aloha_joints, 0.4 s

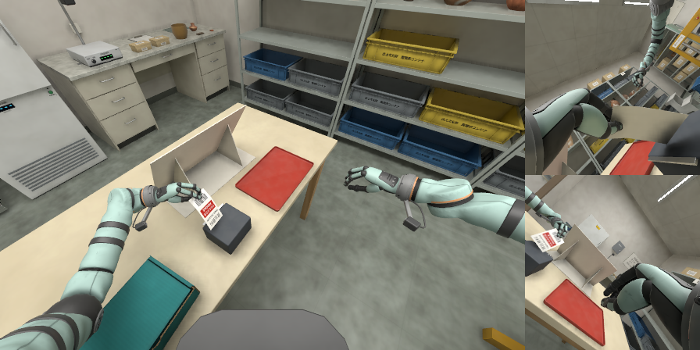R joints 28 85 -47 114 -10 13 75, 452 -244 1017, 37 44 -82, 52 63 57, 2, tips 13 32 104, 18 47 105, 4 46 105. L joints 20 25 5 73 145 -99 -57, 463 198 946, 18 -80 -58, -12 56 -82, 0, tips 12 -35 103, 17 -42 105, 4 -44 104. Torso joints 319. Base. Head 0 45. Camera 102 -1 1448, 67 0 -74, 0 -100 0
[0.341, 0.428, 0.081, 1.281, 2.529, -1.734, -1.003, 0.00, 0.012, -0.035, 0.103, 0.017, -0.042, 0.105, 0.004, -0.044, 0.104, 0.489, 1.476, -0.821, 1.996, -0.174, 0.233, 1.316, 0.03, 0.013, 0.032, 0.104, 0.018, 0.047, 0.105, 0.004, 0.046, 0.105, 0.319, 0.000, 0.000, 0.000, -0.001, 0.781]

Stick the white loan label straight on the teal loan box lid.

[0.333, 0.433, 0.082, 1.316, 2.528, -1.721, -0.985, 0.00, 0.015, -0.051, 0.096, 0.016, -0.028, 0.099, 0.003, -0.039, 0.102, 0.487, 1.477, -0.820, 1.997, -0.174, 0.232, 1.316, 0.03, 0.013, 0.032, 0.104, 0.018, 0.047, 0.105, 0.003, 0.047, 0.105, 0.319, 0.000, 0.000, 0.000, -0.001, 0.781]
